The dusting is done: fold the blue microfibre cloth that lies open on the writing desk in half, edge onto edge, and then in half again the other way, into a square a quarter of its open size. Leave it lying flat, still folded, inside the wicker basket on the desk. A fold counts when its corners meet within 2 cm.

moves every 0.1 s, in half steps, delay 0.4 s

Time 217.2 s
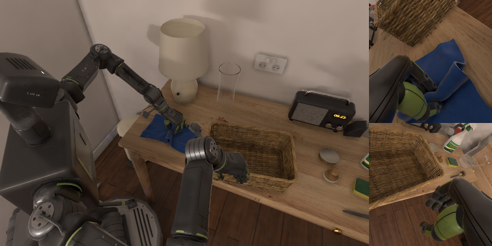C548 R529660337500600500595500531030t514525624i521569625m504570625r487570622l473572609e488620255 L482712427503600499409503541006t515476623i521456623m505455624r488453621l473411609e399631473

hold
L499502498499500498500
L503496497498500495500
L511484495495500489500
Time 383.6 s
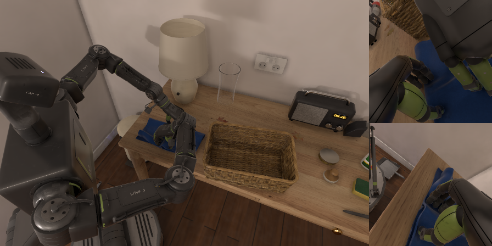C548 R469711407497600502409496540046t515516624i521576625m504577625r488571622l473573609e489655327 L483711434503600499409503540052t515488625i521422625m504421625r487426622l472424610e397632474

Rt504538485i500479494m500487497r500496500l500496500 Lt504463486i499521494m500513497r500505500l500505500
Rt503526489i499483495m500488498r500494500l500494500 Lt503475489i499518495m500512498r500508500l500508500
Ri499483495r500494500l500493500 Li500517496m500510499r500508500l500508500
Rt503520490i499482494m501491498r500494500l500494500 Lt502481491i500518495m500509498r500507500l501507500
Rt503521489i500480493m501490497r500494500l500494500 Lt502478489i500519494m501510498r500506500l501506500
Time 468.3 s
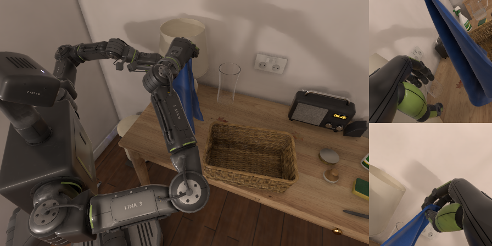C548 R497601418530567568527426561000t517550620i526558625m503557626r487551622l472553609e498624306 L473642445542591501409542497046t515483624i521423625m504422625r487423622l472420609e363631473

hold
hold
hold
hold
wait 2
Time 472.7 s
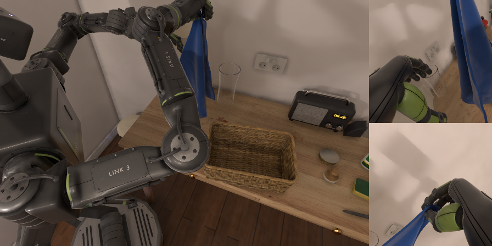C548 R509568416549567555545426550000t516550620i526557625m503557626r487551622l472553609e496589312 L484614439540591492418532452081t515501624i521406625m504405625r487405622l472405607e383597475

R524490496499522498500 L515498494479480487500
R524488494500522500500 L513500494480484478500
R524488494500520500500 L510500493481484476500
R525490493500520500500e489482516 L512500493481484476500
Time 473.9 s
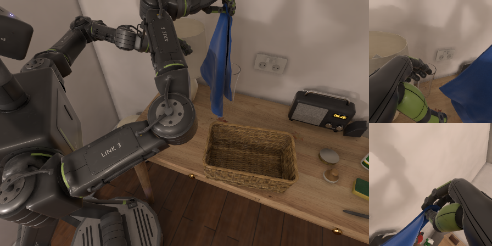C548 R528563413569567527563426524000t516550620i526557625m503557626r487551622l472553609e489580324 L496614436574562475455518413081t515501624i521406625m504405625r487405622l472405607e391602475

R510492493500510500500e487482510 L503500497490492487500
R508494494500508500500e489484509 L503498497491494489500
R507496495500506500500e491486509 L501500497492496492500
R503496497500504500500e492488506 L499498498496496495500
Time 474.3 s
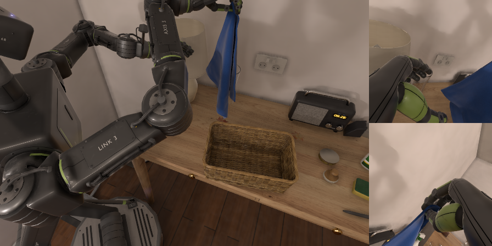C548 R532562413572567519565426518000t516550620i526557625m503557626r487551622l472553609e486577327 L497614436583549475465513407081t515501624i521406625m504405625r487405622l472405607e392606474

hold
R498496496502502499500
hold
hold
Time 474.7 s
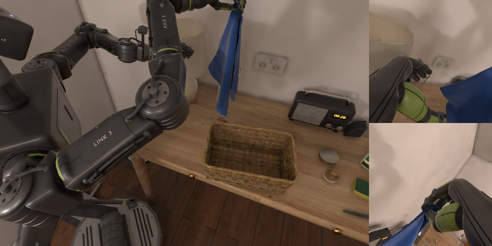C548 R533561412572567516565426515000t516550620i526557625m503557626r487550622l472553609e485574328 L498614436587543476469510405081t515501624i521406625m504405625r487405622l472405607e393607474

hold
hold
hold
hold
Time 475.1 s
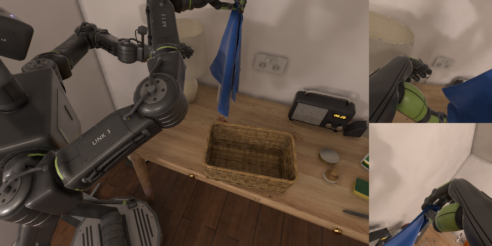C548 R534561412573567515565426514000t516550620i526557625m503557626r487550622l472553609e484573329 L498614436587542476469509405081t515501624i521406625m504405625r487405622l472405607e393607474

hold
hold
hold
hold
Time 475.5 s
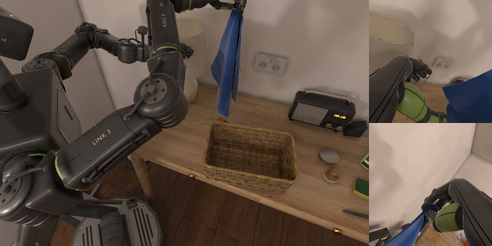C548 R534561412573567515565426514000t516550620i526557625m503557626r487550622l472553609e484573329 L498614436587543476469509405081t515501624i521406625m504405625r487405622l472405607e393607474

hold
hold
hold
hold
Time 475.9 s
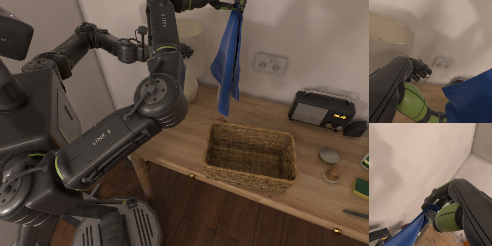C548 R534561413573567515565426514000t516550620i526557625m503557626r487550622l472553609e484573329 L498614436587543476469509405081t515501624i521406625m504405625r487405622l472405607e393607474

hold
hold
hold
hold
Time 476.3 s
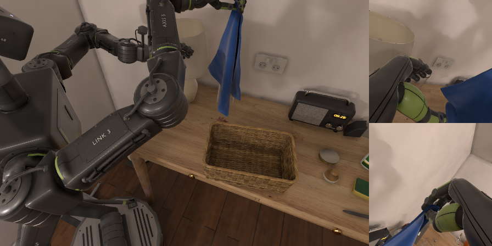C548 R534561412573567515565426514000t516550620i526557625m503557626r487550622l472553609e484573329 L498614436587543476469509405081t515501624i521406625m504405625r487405622l472405607e393607474

hold
hold
hold
hold
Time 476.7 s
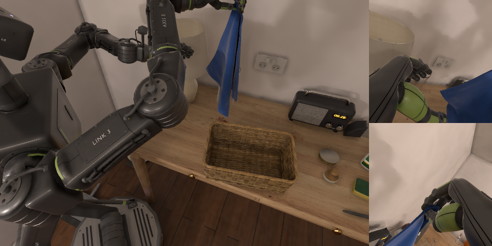C548 R534561412573567515565426514000t516550620i526557625m503557626r487550622l472553609e484573329 L498614436587543476469509405081t515501624i521406625m504405625r487405622l472405607e393607474

hold
hold
hold
hold
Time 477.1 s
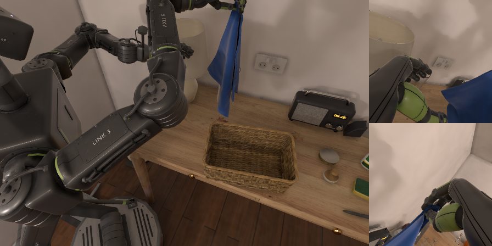C548 R534561412573567515565426514000t516550620i526557625m503557626r487550622l472553609e484573329 L498614436587543476469509405081t515501624i521406625m504405625r487405622l472405607e393607474

hold
hold
hold
hold
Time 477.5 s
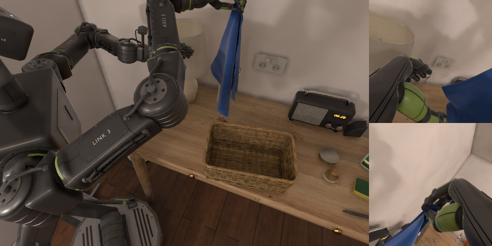C548 R534561412573567515565426514000t516550620i526557625m503557626r487550622l472553609e484573329 L498614436587543476469509405081t515501624i521406625m504405625r487405622l472405607e393607474

hold
hold
hold
hold
hold
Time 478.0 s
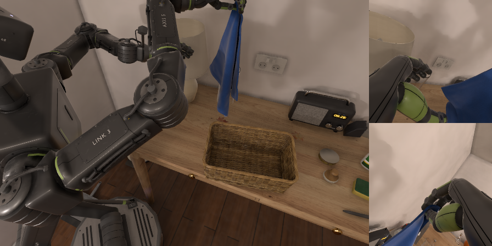C548 R534561412573567515565426514000t516550620i526557625m503557626r487550622l472553609e484573329 L498614436587543476469509405081t515501624i521406625m504405625r487405622l472405607e393607474

hold
hold
hold
hold
R499498494 L503496497500504500500t500498500i500501500m500501500r500505500l500504501
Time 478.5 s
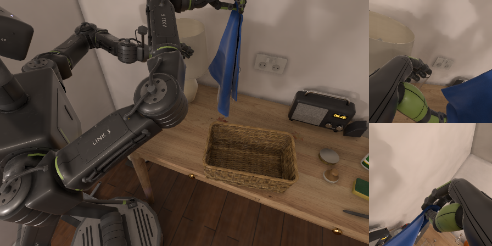C548 R534561412573567515565426514000t516550620i526557625m503557626r487550622l472553609e484573329 L498614436587543476469509405081t515501624i521406625m504405625r487405622l472405607e393607474

R499498492e498490496 L508496499501508502500t501488501i500507501m500504501
R500496491e498488490 L513496499500514504500t500495500i500505500m500505500
R501494488e499486492 L515494500501518506500t500487500i500507500
R502496486 L521494502501524508500t500502500i500500499
R500494485 L527492501502528510500t500503500i500499500
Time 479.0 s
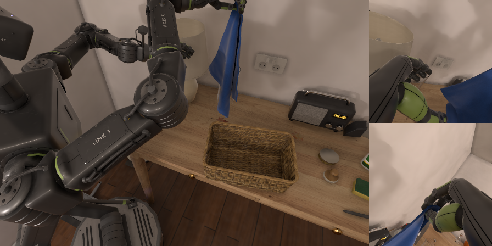C548 R534561412573567515565425514000t516550620i526557625m503557626r487550622l472553609e484573328 L500614436586544472465509407071t515495625i521410626m504408625r487410622l473411609e393607474

R501496482 L529494502500532511500
R503494481 L530492500500534511500i500499500
R503494481e504502498 L530492500500534511500e513478499
R502494484e502498490 L532490499502532510500t500497500i500504500m500504501r500504500l499500500
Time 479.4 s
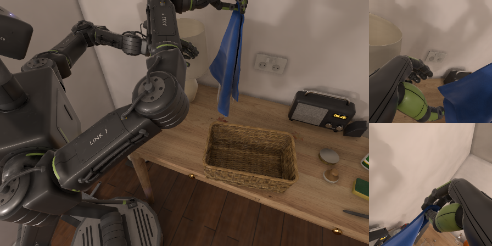C548 R534561410573567516565425514000t516550620i526557625m503557626r487550622l472553609e485571325 L504614436577549460450507413067t515493625i521412625m504410625r487410622l473412610e391605475

R501494482 L530490500502532510500t500492500i500505500m500503500
R503494481500500500500 L530492498500534511500t500497500i500503500m500504500
R502496484 L530494498500532511500t500490500i500506500m500503500l500498499
R502496484 L531494495502532510500t500502500i500499500m500501500l500500499
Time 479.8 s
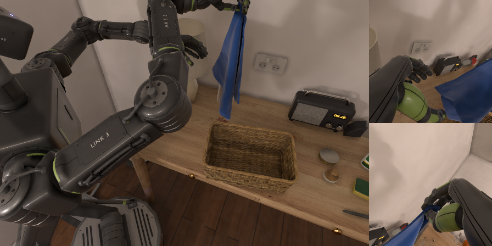C548 R535560407573567515565426514000t516550620i526557625m503557626r487550622l472553609e486571323 L511613436558556441428502431066t515494625i521413625m504412625r487412622l473414610e393601474

R502494484 L528492494502530510500i500499500
R502494484 L523494492501528508500l500500499
R499494487 L520494491501524506500l499495498
R499496487 L516496493502522505500
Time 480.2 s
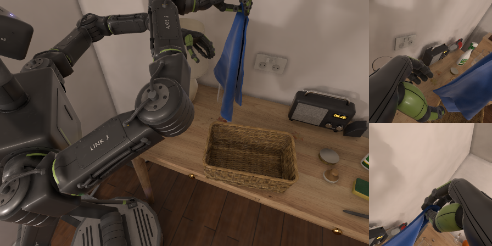C548 R536559404573567515565426514000t516550620i526557625m503557626r487550622l472553609e487570320 L517613436540560430415496448056t515487625i521418625m504415625r487414622l473416611e402599472

R500496489 L514496496502518505500
R500496489 L511496495502514504500
L508496494501510502500
R498496495 L507496495501506502500l500500499
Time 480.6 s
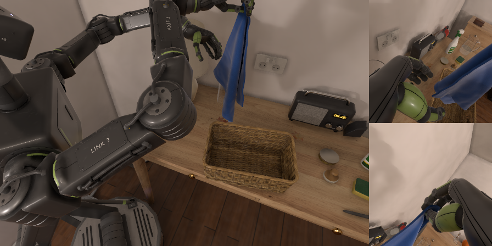C548 R536559402573567515565426514000t516550620i526557625m503557626r487550622l472553609e488570318 L521612435523562425407491465062t515492625i521415625m504415625r487414622l473417611e412600469

Ll499496499
L498496496500502500500
R498498496
Ll500499499
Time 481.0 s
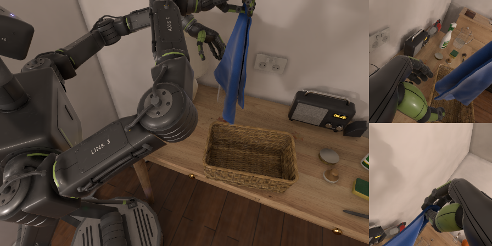C548 R537559401573567515565426514000t516550620i526557625m503557626r487550622l472553609e488570317 L523612434515563424405489472062t515492625i521415625m504415625r487414622l473417611e417600466

Ll500499499
Ll500499499
Ll500500499
Ll499495498
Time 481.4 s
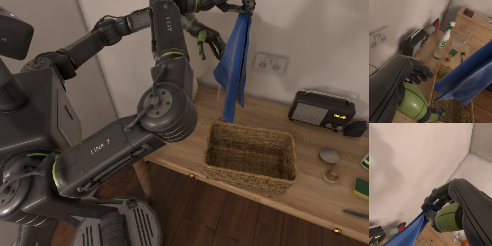C548 R537559401573567515565426514000t516550620i526557625m503557626r487550622l472553609e488570317 L523612434514563423404489473062t515492625i521415625m504415625r487414622l473415610e418600466

hold
hold
hold
L498498496l500500499
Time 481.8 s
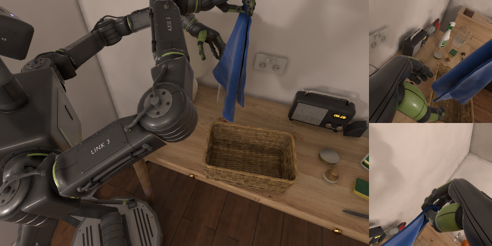C548 R537559401573567515565426514000t516550620i526557625m503557626r487550622l472553609e488570317 L523612434514563423404489473062t515492625i521415625m504415625r487414622l474418611e418600466

hold
hold
Ll498494498
hold
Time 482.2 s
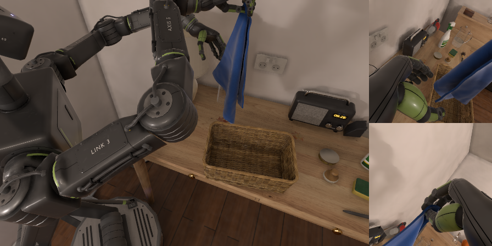C548 R537559401573567515565426514000t516550620i526557625m503557626r487550622l472553609e488570317 L523612434514563423404489473062t515492625i521415625m504415625r487414622l474416611e418600466

hold
hold
Ll500500499
Ll499496499
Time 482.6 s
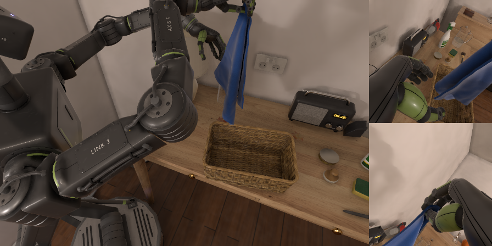C548 R537559401573567515565426514000t516550620i526557625m503557626r487550622l472553609e488570317 L523612434514563423404489473062t515492625i521415625m504415625r487414622l473417611e418600466

hold
hold
Ll500499499
Ll500499499
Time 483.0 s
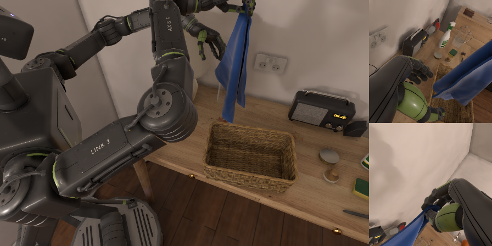C548 R537559401573567515565426514000t516550620i526557625m503557626r487550622l472553609e488570317 L523612434514563423404489473062t515492625i521415625m504415625r487414622l474418611e418600466

Lt500498500i500504500m500503500r500504500l500498499
L506508489t500496500i500505500m500505500r500505500l499498499
L513522479i500505500r500505500l499501498
L516532467t500496500i500505500m500505500r500505500l499503498e514504492
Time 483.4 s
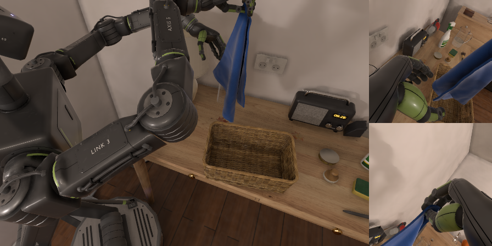C548 R537559401573567515565426514000t516550620i526557625m503557626r487550622l472553609e488570317 L523612434514563423404489473062t515492625i521415625m504415625r487414622l473416611e418600466

L515534460t500496500i500505500m500505500r500505500l499505498e518506492
L512530462t500496500m499505500r500504500l500502499
L506526464t500496500l500502500
L500516476t500499500m499500500
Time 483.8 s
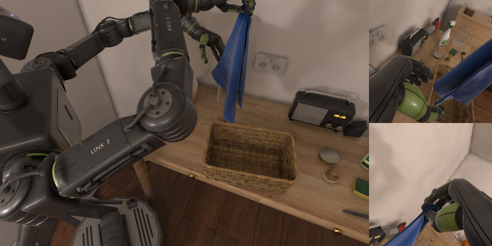C548 R537559401573567515565426514000t516550620i526557625m503557626r487550622l472553609e488570317 L526617429514563423404489473051t515487625i521422625m505421625r487421622l473420609e420601465

Lt500492499i500505500m500502500
L498498496t500497499i500501500m500501500
Lt500499500i500499500m501500500
hold
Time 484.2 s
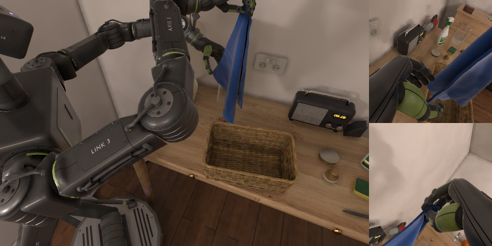C548 R537559401573567515565426514000t516550620i526557625m503557626r487550622l472553609e488570317 L528622424514563423404489473045t515484625i521424625m504424625r487424622l473422609e421603464

Lm500499500
Lt500497500i500504500m500503500r500504500l500504500
Lt500495500i500505500m500505500r500505500l500506500
Lt500495500i500505500r500505500
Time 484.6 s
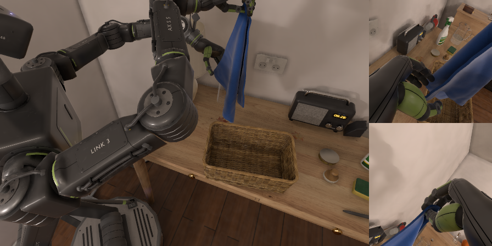C548 R537559401573567515565426514000t516550620i526557625m503557626r487550622l472553609e488570317 L528622424514563423404489473042t515481624i521425625m504425625r487424622l473422609e421603464

Lt500495500i500505500m500505500r500505500l500505500
Lt500496500i500505500m500505500r500505500l500505500
Lt500496500i500505500m500505500r500505500l500505500
Lt500495500i500505500m500505500r500505500l500505500
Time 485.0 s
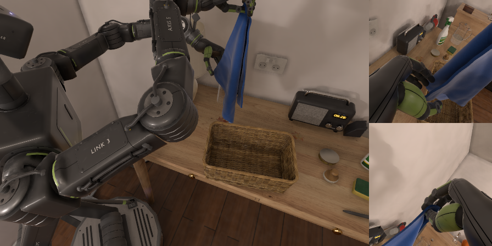C548 R537559401573567515565426514000t516550620i526557625m503557626r487550622l472553609e488570317 L528622424514563423404489473034t515477625i521429625m504429625r487428622l472427609e421603464

Lt500495500i500505500m500505500r500505500l500505500
Lt500495500i500505500m500505500r500506500l500505500
Lt500495500i500505500m500505500r500506500l500505500
Lt500495500i500505500m500505500r500506500l500505500
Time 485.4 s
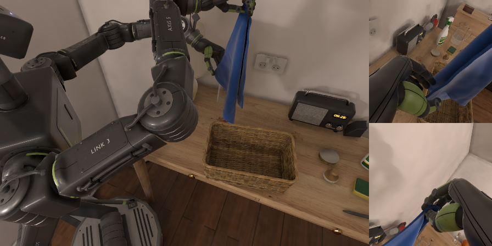C548 R537559401573567515565426514000t516550620i526557625m503557626r487550622l472553609e488570317 L528622424514563423404489473021t515472625i521436625m504435625r487435622l472434609e421603464

Lt499495500i500505500m500505500r500506500l500505500
Lt499495500i500506500m500505500r500506500l500505500
Lt500495500i500506500m500505500r500506500l500505500
Lt500495500i500506500m500505500r500506500l500505500
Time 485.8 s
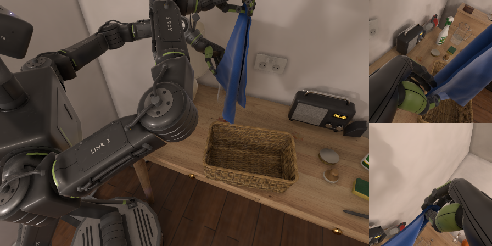C548 R537559401573567515565426514000t516550620i526557625m503557626r487550622l472553609e488570317 L528622424514563423404489473010t516466625i521441626m504441625r487442622l472440609e421603464

Lt500494500i500507499m500505500r500506500l501505500
Lt500492499i500507498m500506500l501505500
Lt500490498i500506498m500502499
Lt502475490i498514494m500506496
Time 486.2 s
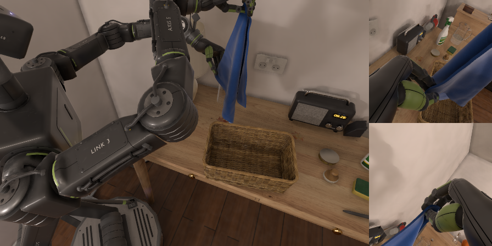C548 R537559401573567515565426514000t516550620i526557625m503557626r487550622l472553609e488570317 L528622424514563423404489473001t515463625i521447626m504447626r487449622l472446609e421603464

Lt505460480i497522490m501510494
Lt506454473i497526487m501512493
hold
Lm500512493
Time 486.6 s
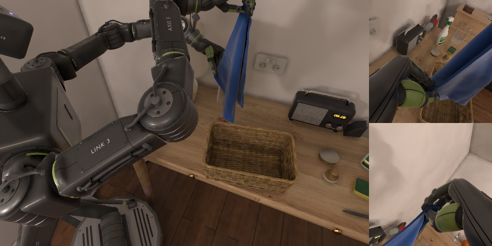C548 R537559401573567515565426514000t516550620i526557625m503557626r487550622l472553609e488570317 L528622424514563423404489473000t515462626i521448626m504449626r487453622l473451609e421603464

hold
hold
hold
hold
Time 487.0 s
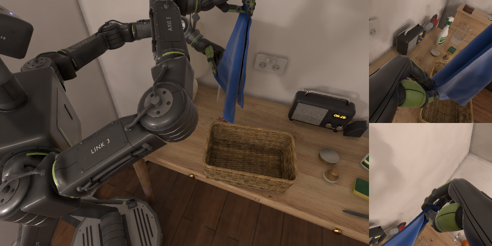C548 R537559401573567515565426514000t516550620i526557625m503557626r487550622l472553609e488570317 L528622424514563423404489473000t515461626i522449626m506449626r487453622l473451609e421603464

hold
R495502493500498500500 L490498498504498505500
R490506493498498501500 L479500498509496509500
R485512491497496503500 L469502498515496513500
R481518491497494503500 L458504499518494516500
R478522490497492503500 L450504500521494519500
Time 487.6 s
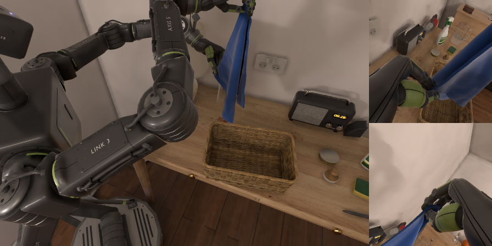C548 R537559401573567515565426514000t516550620i526557625m503557626r487550622l472553609e488570317 L527622424514563424404489473000t516461626i522448626m508449626r487453622l473451609e421603464

R476526491495490504500 L446504502525494522500
R476528491496490506500 L444504503526492524500
R476530491496492506500 L445504505526492524500e487462499
R474528492495492504500e505510487 L445504505526492524500
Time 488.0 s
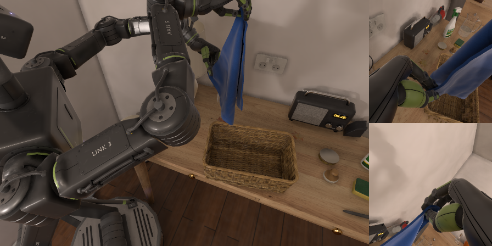C548 R533563400570569517566427519000t516550620i526557625m503557626r487550622l472553609e490572314 L519624425509574433408481466000t516461626i522449626m508449626r487453622l473451609e416597467

R473528492495492504500 L444504503526492524500
R473528492495490504500 L445502505526494524500
R474534492493490505500 L445504505524494524500
R474534492495492504500 L445502505524492524500
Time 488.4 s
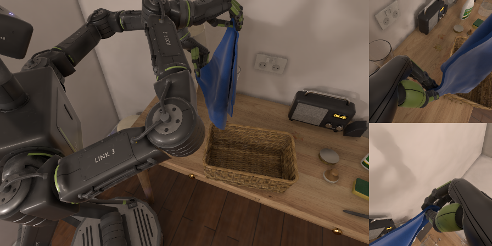C548 R529570399567572519567430525000t516550620i526557625m503557626r487550622l472553609e492575310 L508626427501585447413474458000t515461626i522449626m508449626r487453622l473451609e412590467

R473534492496492506500 L444504507526492524500
R473536492496492506500 L444502507526494524500
R473538492495490504500 L443500505523494523500
R470540491495490504500e506514489 L441500506519494518500
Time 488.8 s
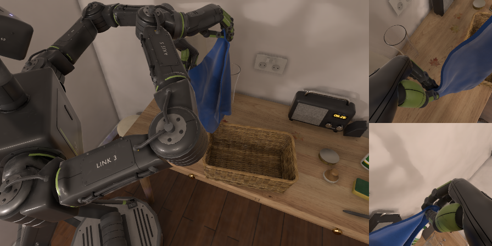C548 R523577398564574521567433533000t516550620i526557625m503557626r487550622l472553609e494578307 L496627429488592463421469447000t515461625i522449626m508449626r487453622l473451609e411584467

R468542492493490505500e504510489 L439498510513496514500
R466546493493490505500 L436498513506496508500
R463550495494490507500 L436496513
R463552495494490507500 L436496513498498501500
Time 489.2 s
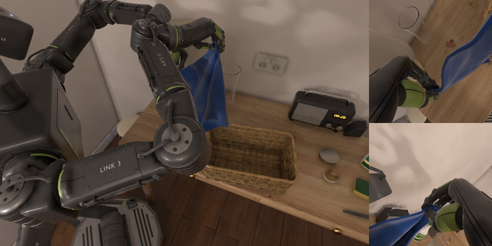C548 R517585397559577523567437539000t516550620i526557625m503557626r487550622l472553609e495581305 L483628432475594478430467437000t515461625i522449626m508449626r487453622l473451609e410581466

R464552494493490505500 L438496512496498502500
R466552493495490504500 L440496509e448506512
R466552493496490506500 L444496507499498503500
R466554493494490507500e504520498 L448498506
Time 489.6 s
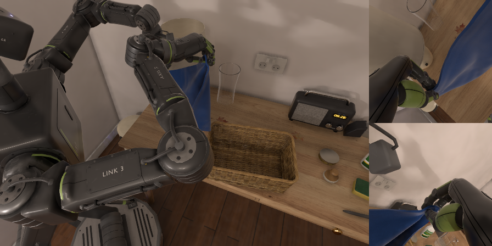C548 R509598397554581524566442548000t516550620i526557625m503557626r487550622l472553609e496586304 L468628436472594481433466434000t515461625i522449626m508448626r487453622l473451609e399582470

R465554496493490505500 L450498505498498501500
R465552496495490504500 L454498505498498501500
R466550497495490504500 L459498505498498501500
R472546495495492504500 L464498503498498501500
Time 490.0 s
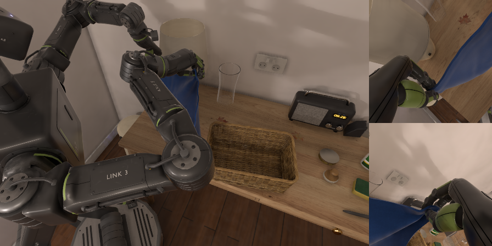C548 R502608396549583524565446554000t516550620i526557625m503557626r487550622l472553609e498591303 L457628438471594479434465433000t515461625i522449626m508448626r487453622l473451609e388585473

R476540495497494503500 L470500500499498503500
R479532496497494503500 L476500500
R483526496497494503500e499506503 L481498497
R488518497e499502503 L486498498
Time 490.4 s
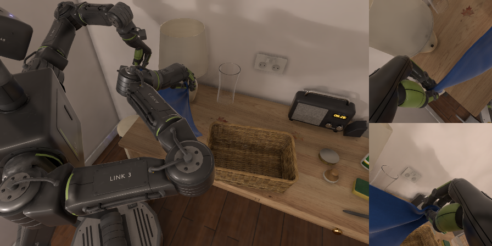C548 R495620396545586524562450561000t516550620i526557625m503557626r487550622l472553609e498597303 L448628440472593477435464433000t515461625i522449626m508448626r487453622l473451609e379588474

R489510496 L490498498500498500500
R494504496500498500500
hold
hold
